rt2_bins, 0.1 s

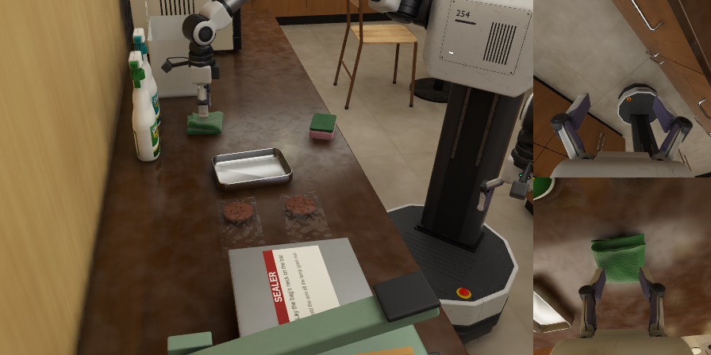R 620 -574 921, 0 0 -100, -81 -59 0, 55. L 679 247 958, 0 0 -100, 0 -100 0, 96. Camera 1554 307 1556, -67 -48 -56, -59 81 1

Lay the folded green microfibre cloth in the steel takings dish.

0 128 128 128 128 128 129 110 128 128 128 128 128 128 0
